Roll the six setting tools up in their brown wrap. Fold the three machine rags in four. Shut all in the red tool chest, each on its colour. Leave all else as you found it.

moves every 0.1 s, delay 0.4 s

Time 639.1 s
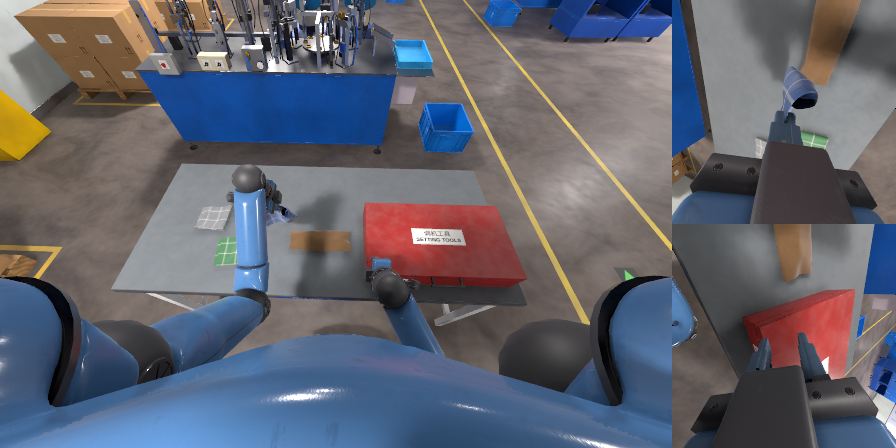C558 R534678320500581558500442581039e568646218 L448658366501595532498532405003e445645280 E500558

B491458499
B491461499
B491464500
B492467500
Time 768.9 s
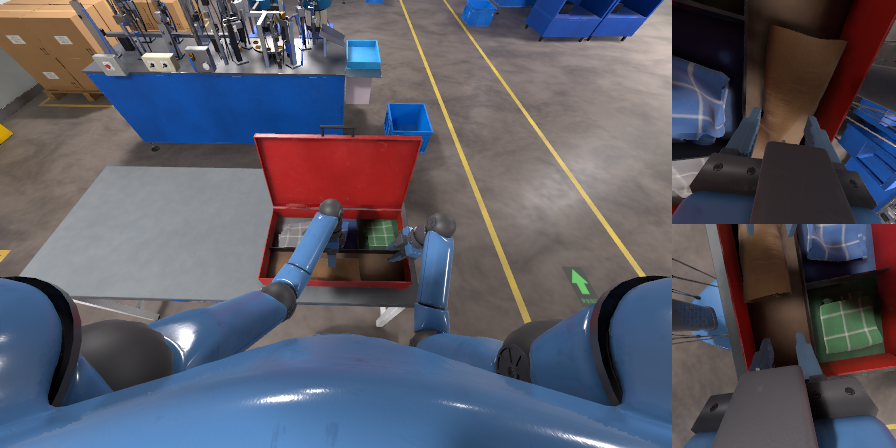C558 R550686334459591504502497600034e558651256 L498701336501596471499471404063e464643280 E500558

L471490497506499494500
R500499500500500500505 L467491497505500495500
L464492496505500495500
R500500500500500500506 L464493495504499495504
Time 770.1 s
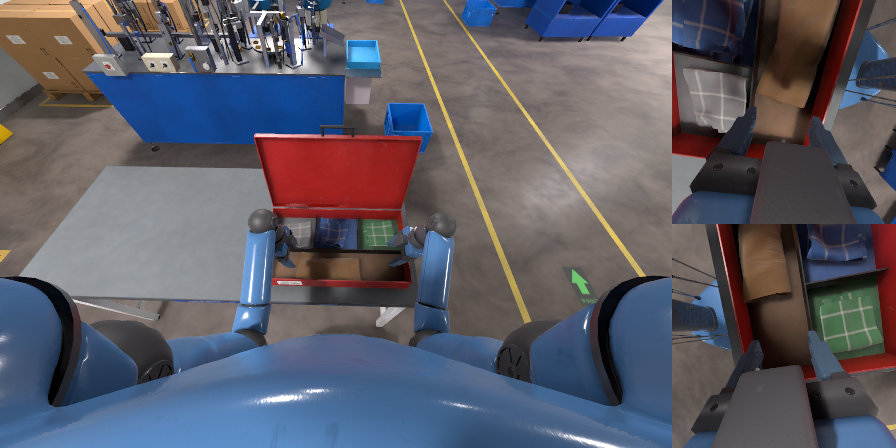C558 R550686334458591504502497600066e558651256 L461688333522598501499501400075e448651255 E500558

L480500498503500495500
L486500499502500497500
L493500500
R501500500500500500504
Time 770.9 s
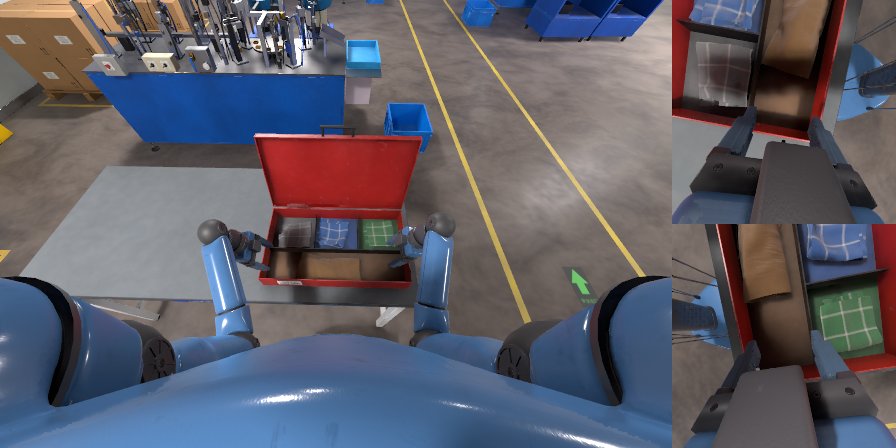C558 R550686334459591504502497600074e558651256 L441688331542590507500508400075e444652254 E500558

hold
hold
hold
L507501501501499502495
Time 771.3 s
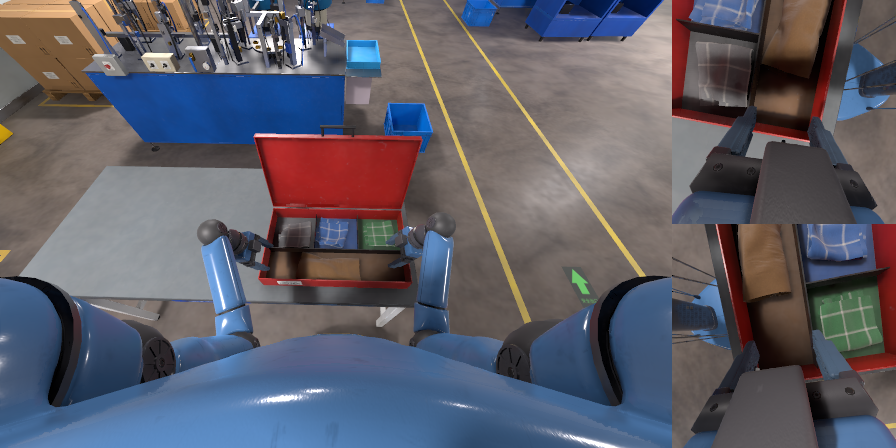C558 R550686334459591504502497600078e558651256 L441688331542590507500508400075e444652254 E500558

L515502503501499505486
R500500499 L522504504502500507500
L527506506503499508478
L529507506503499508500
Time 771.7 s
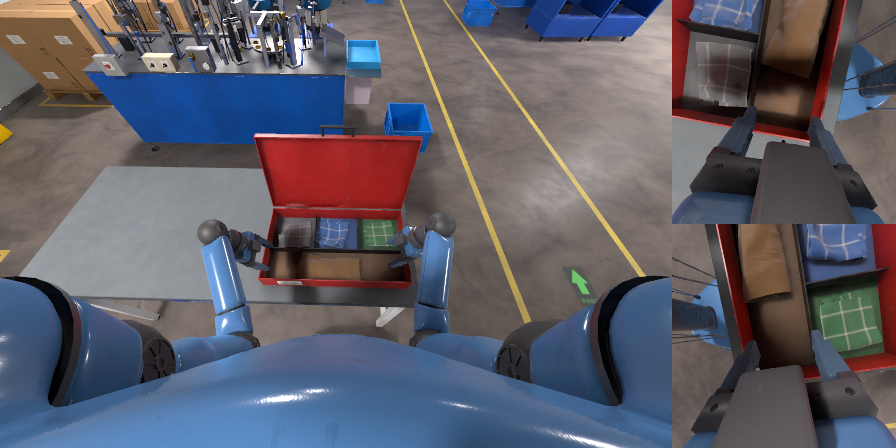C558 R550686334459591504502497600075e558651256 L441688331542590507500508400075e444652254 E500558

L528507506502499508488
L527508506503499509500
L526510506503499509493
L525512505504498509500
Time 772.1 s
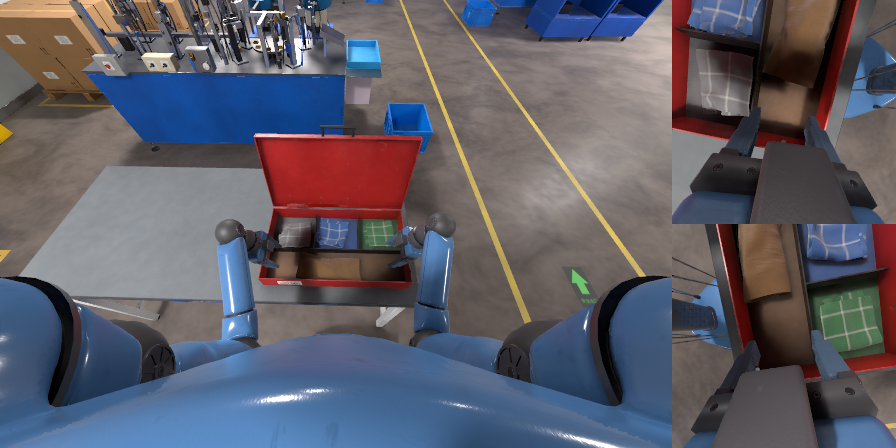C558 R550686334459591504502497600075e558651256 L450690333532594511500511401057e447652250 E500558

L525512505505498510495
L523513505504499510500
L520513505503499508497
L516510504503499506500
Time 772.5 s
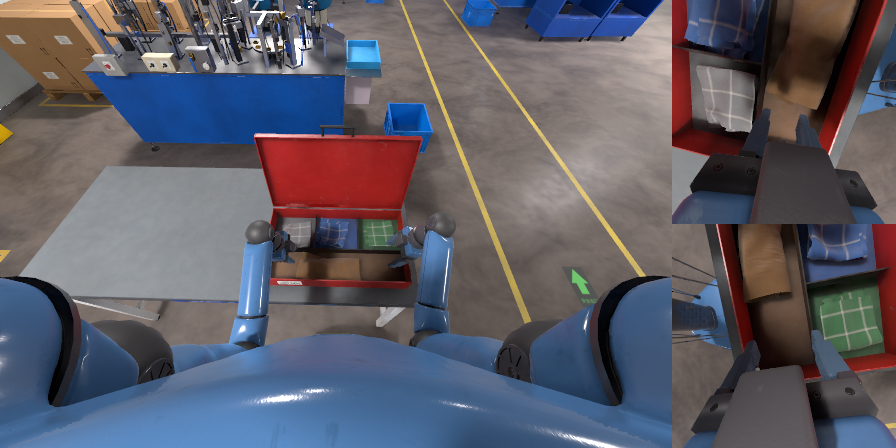C558 R550686334459591504502497600075e558651256 L462694336519597514500515401038e448652249 E500558

L511507503503499504500
L505503502
hold
L500500499500500500500
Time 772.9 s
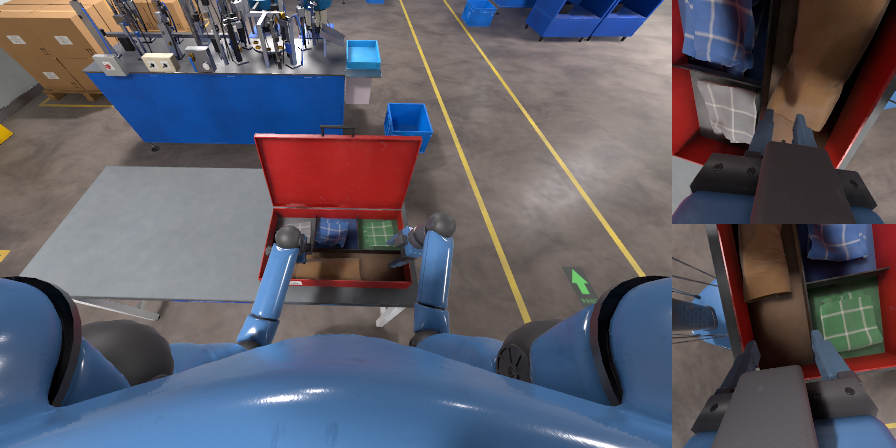C558 R550686334459591504502497600075e558651256 L472700338504598520499520402030e449652249 E500558

L500500499
L500500500
L501502502
L502505503501500500503
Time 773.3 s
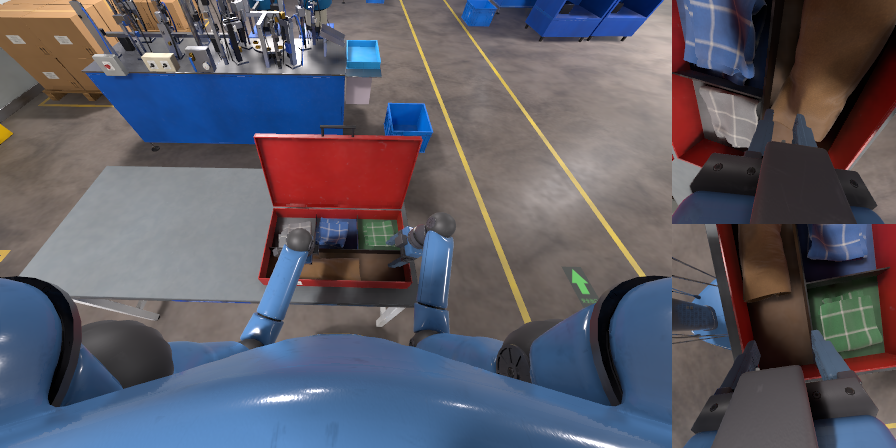C558 R550686334459591504502497600075e558651256 L475702339500597523500523403030e450652250 E500558

L503508503
L503509503501500501500
L503509504501500501495
L503509505502501500500
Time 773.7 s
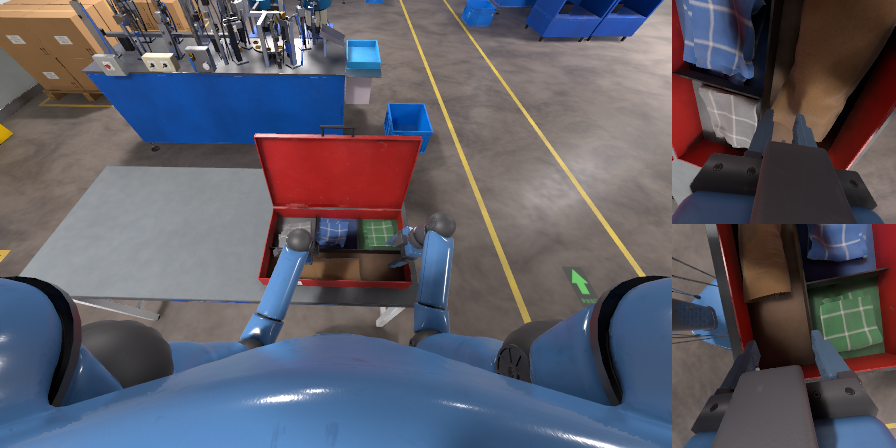C558 R550686334459591504502497600075e558651256 L475702340500597523500523403030e450652250 E500558

L502509504
L501509503500500500505
L501507502
L501504502
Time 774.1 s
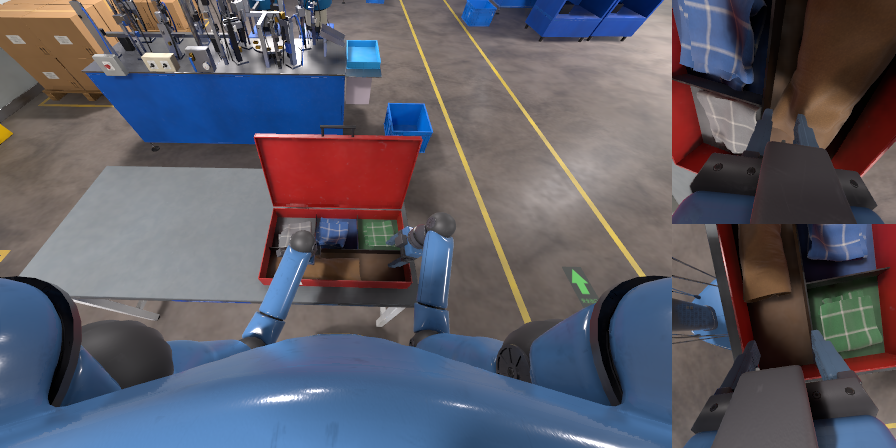C558 R550686334459591504502497600075e558651256 L477706341499597524499524403033e451652251 E500558

hold
L500501500
hold
hold
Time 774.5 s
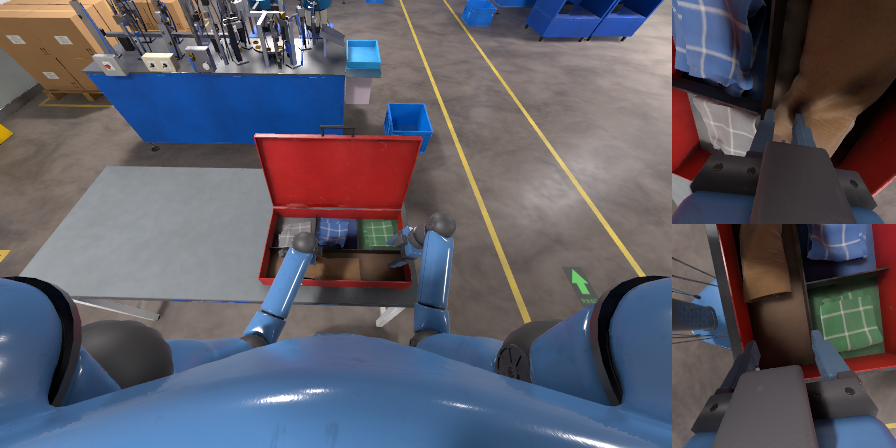C558 R550686334459591504502497600075e558651256 L477710343499597525499525403028e451652252 E500558

hold
hold
hold
hold
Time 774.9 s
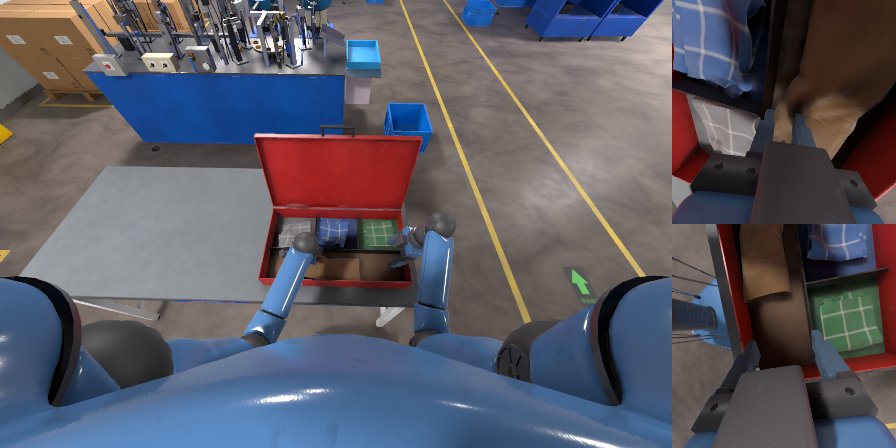C558 R550686334459591504502497600075e558651256 L477711343499597525499525403028e451652253 E500558

L500501500
L501503500
L501504500
L500504500
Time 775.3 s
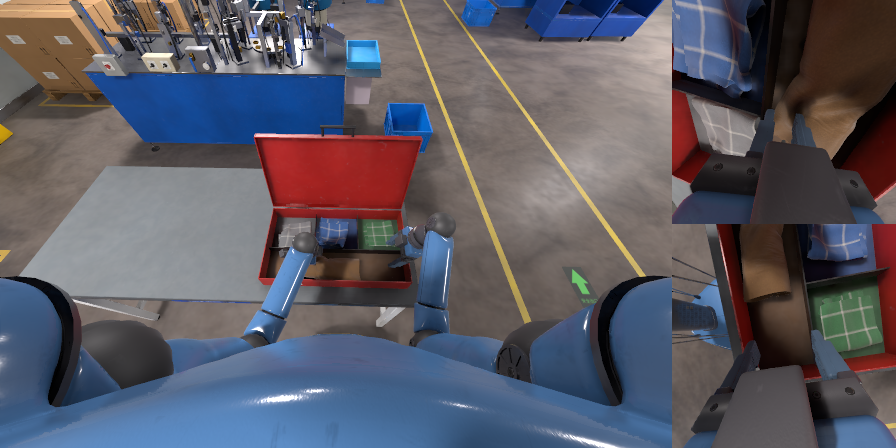C558 R550686334459591504502497600075e558651256 L477711343499597525499525403028e451652253 E500558

L500500500
hold
hold
hold
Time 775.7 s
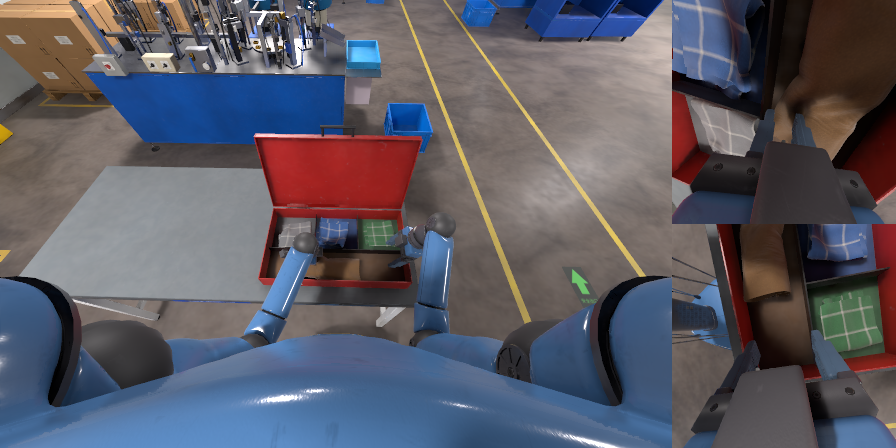C558 R550686334459591504502497600075e558651256 L478711343499597525499525403028e451652253 E500558

hold
hold
L499500500501500499497
L499499501501500499494
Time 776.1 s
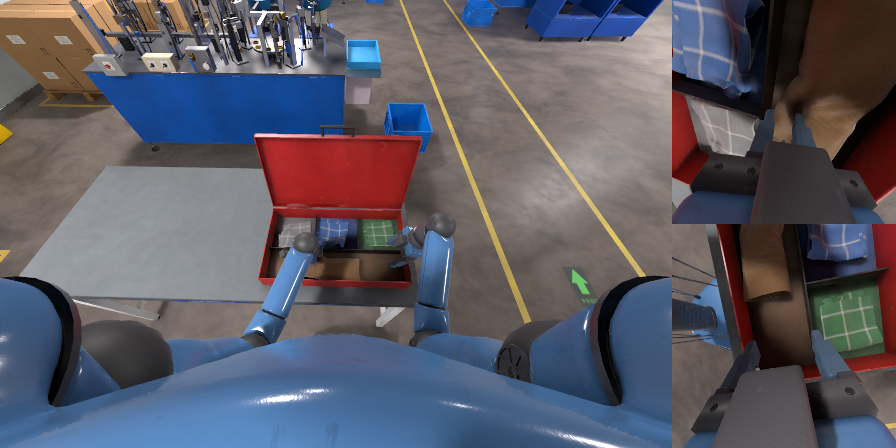C558 R550686334459591504502497600075e558651256 L478711343499597525499525403028e451652253 E500558

L499499502501500500500
L500499502501500500490
L500500502501500500500
hold
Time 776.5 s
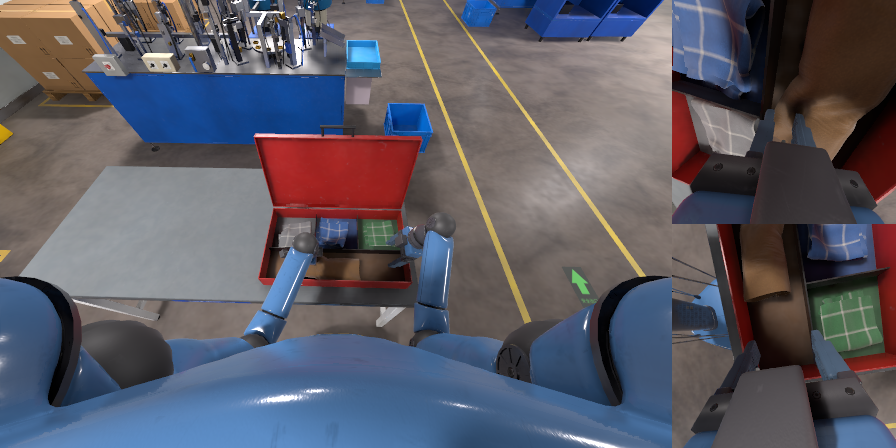C558 R550686334459591504502497600075e558651256 L478711343500597526499526403028e451652252 E500558

L500500501501500500500
hold
hold
hold
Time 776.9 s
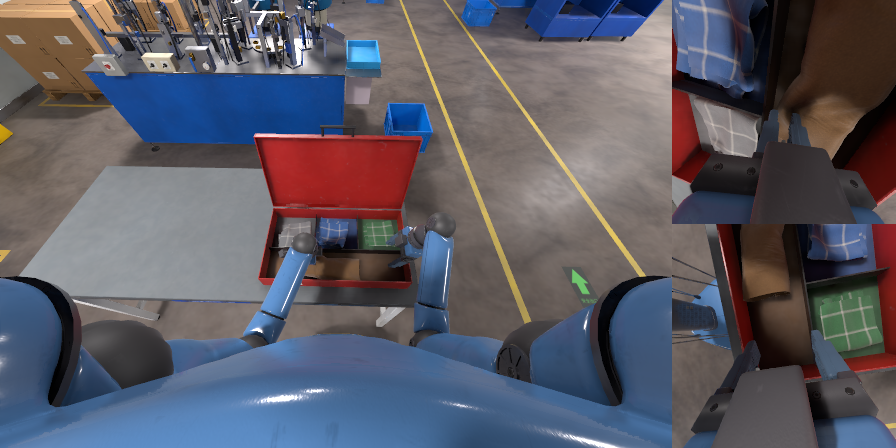C558 R550686334459591504502497600075e558651256 L477711344500596527499527404018e451652252 E500558

hold
L500501500
L499503500
L499504500
L500504500
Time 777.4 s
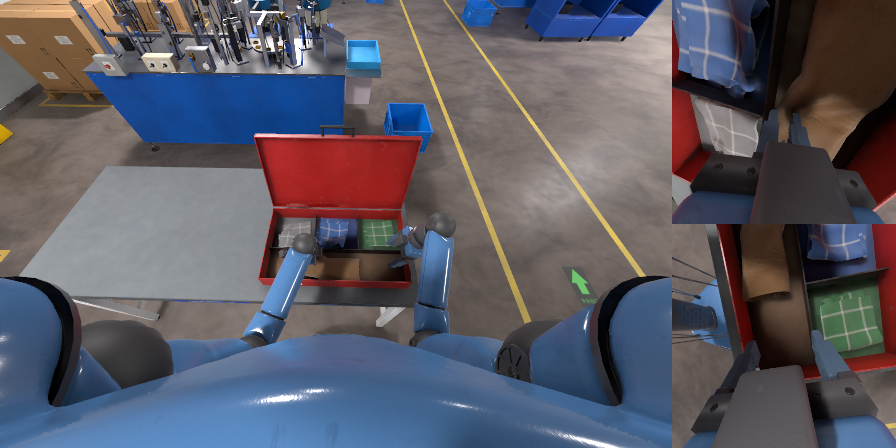C558 R550686334459591504502497600075e558651256 L477711344500596528499528404018e451652252 E500558

L500500500
hold
hold
hold
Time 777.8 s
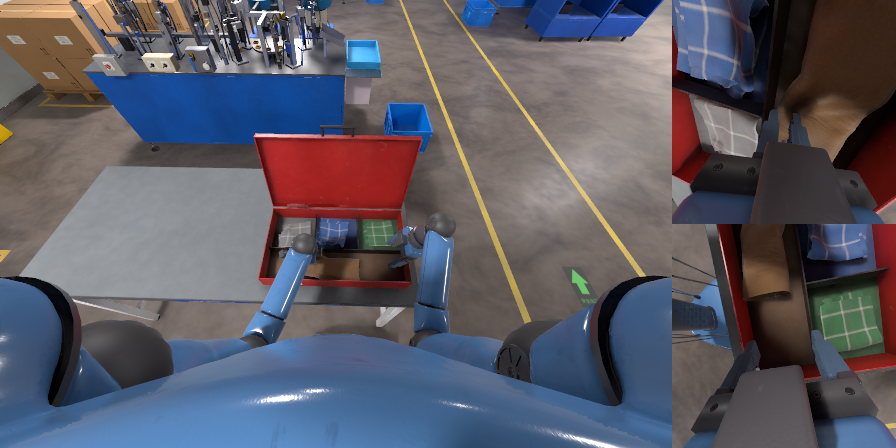C558 R550686334459591504502497600075e558652256 L477711344500596528499528404018e451652252 E500558

hold
hold
L500501500498499500500
L500501501497499500500
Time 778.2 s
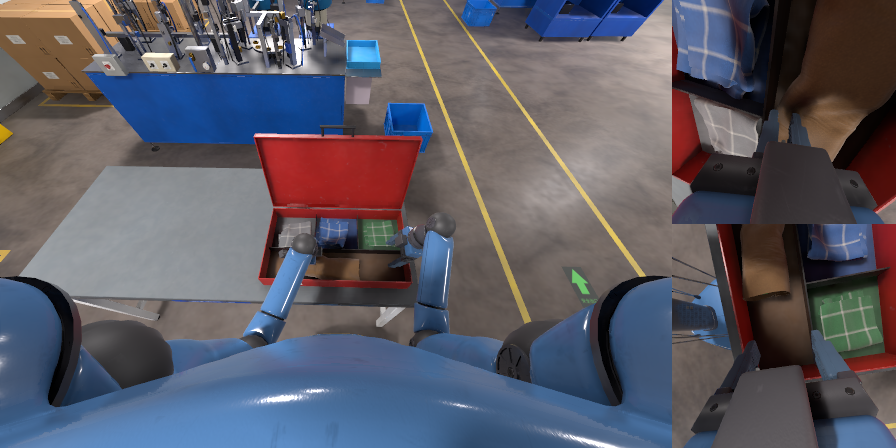C558 R550686334459591504502497600075e558651256 L477711344500596528499528404018e451652252 E500558

L500501501496500500500
L500501500494500500500
L500501500494500500500
L500502500494500501503
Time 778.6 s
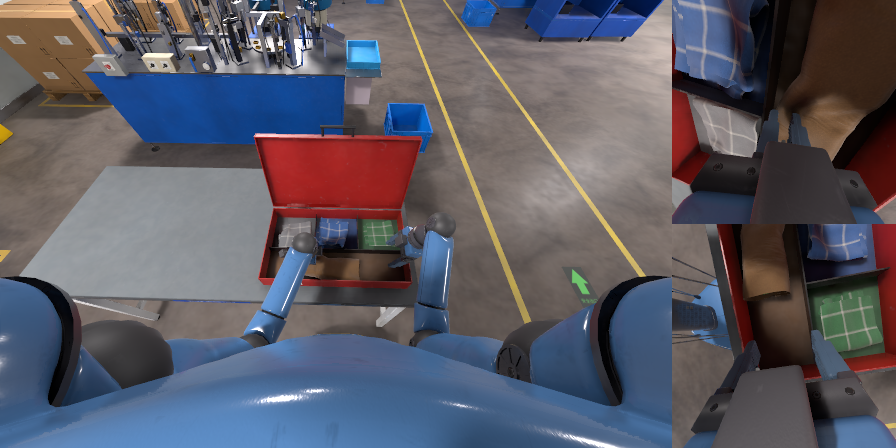C558 R550686334459591504502497600075e558652256 L477711344500597526500526403018e451652253 E500558

L499502499494500501503
L499501499494500500493
L500501499494500500500
L500501499495500500493
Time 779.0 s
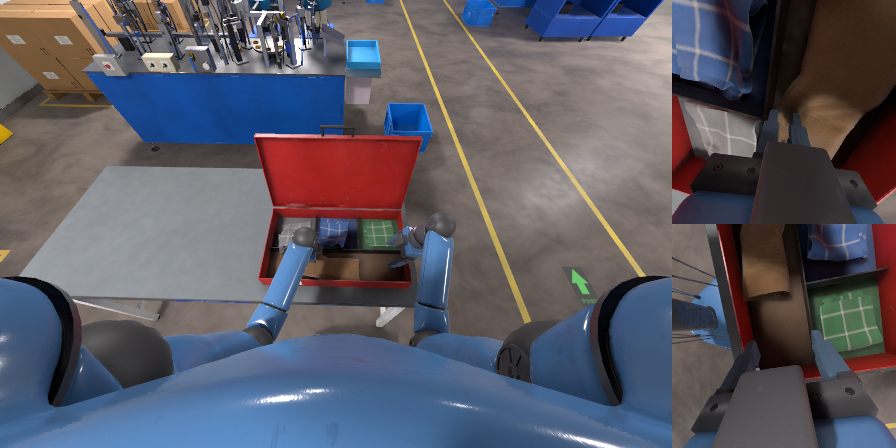C558 R550686334459591504502497600075e558651256 L477712344500598518500518402018e452651257 E500558

L500501498496500500500
L500501498497500500496
L500501498
L500501498499500500495
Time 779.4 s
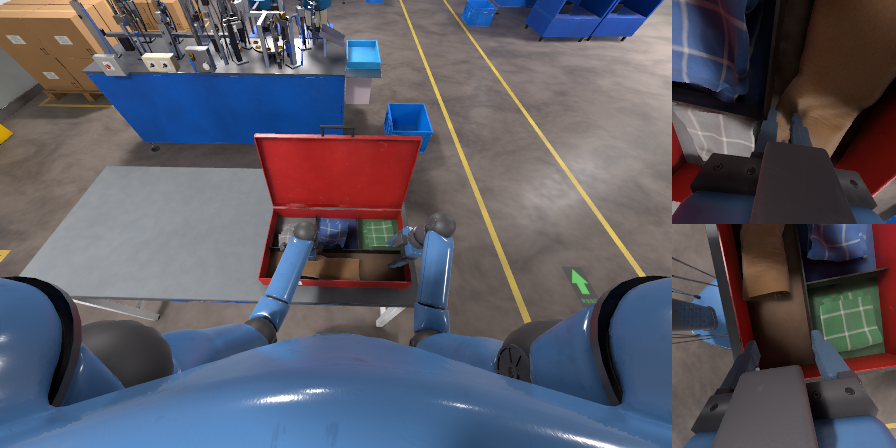C558 R550686334459591504502497600075e558651256 L477712344500600509500509400014e453650262 E500558

L500501498
hold
L500501499501500500497
L500501499501500500497
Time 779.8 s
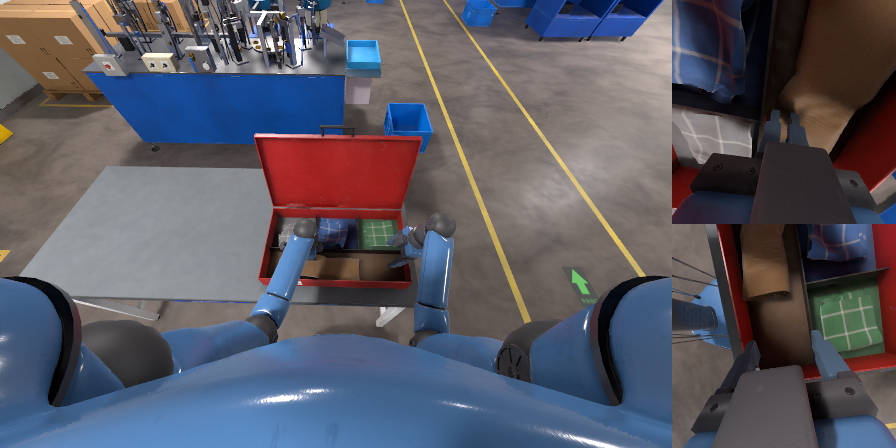C558 R550686334459591504502497600075e558651256 L477712343500600505500505400014e454650263 E500558

hold
hold
hold
hold
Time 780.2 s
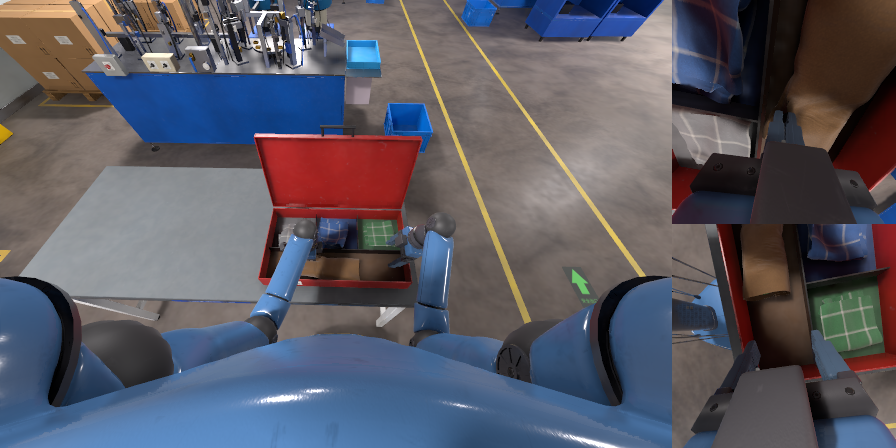C558 R550686334459591504502497600075e558651256 L477712342500600505500505400006e454650263 E500558

L500501500500500501497
hold
L500501500500500500500
hold
hold
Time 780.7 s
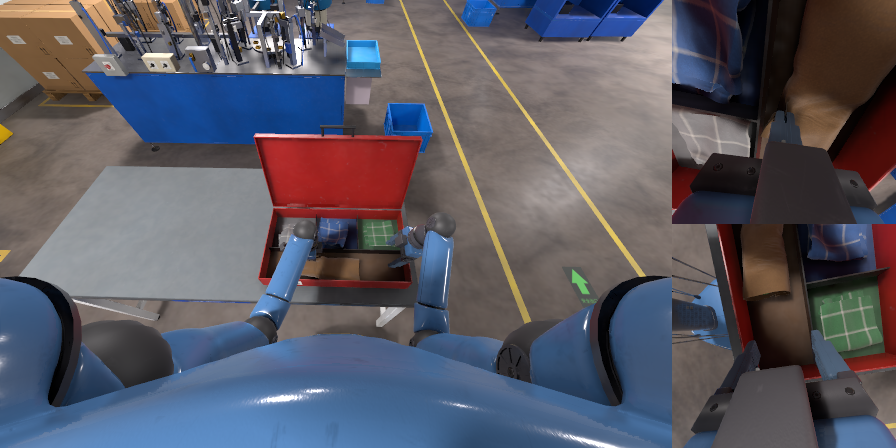C558 R550686334459591504502497600075e558651256 L477712342500600505500505400002e454650263 E500558

hold
hold
hold
hold
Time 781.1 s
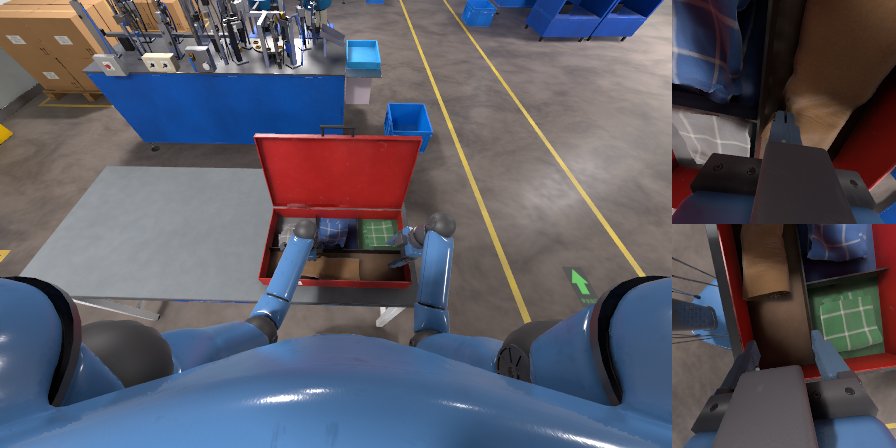C558 R550686334459591504502497600075e558651256 L477712342500600505500505400002e454650263 E500558

hold
L500499500
L500497500
L500494500
L499492499
L500493498
L500493498
L501492499
L501492498
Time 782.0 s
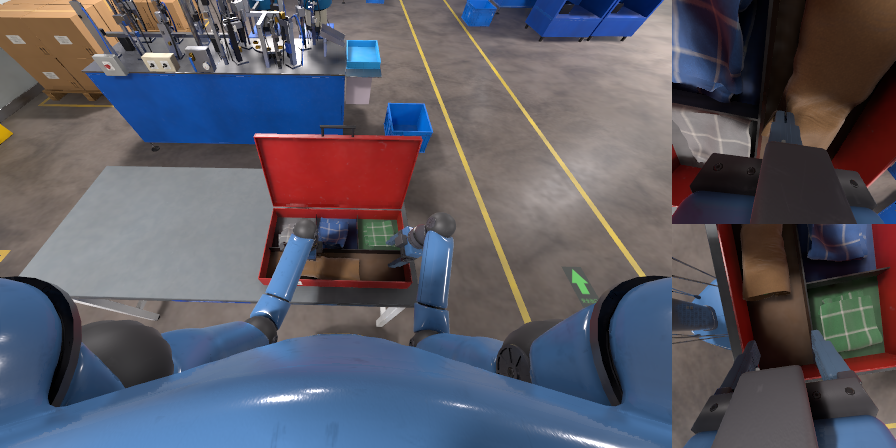C558 R550686334459591504502497600075e558651256 L477711342500600505500505400002e454650262 E500558

L500493498
L500494499
L500495499
L500496500
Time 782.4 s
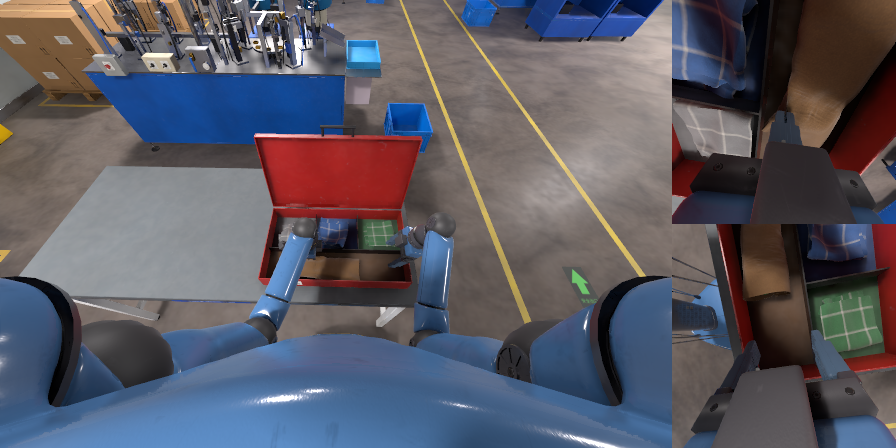C558 R550686334459591504502497600075e558651256 L478708342500600505500505400002e454650262 E500558

hold
hold
hold
L500497499
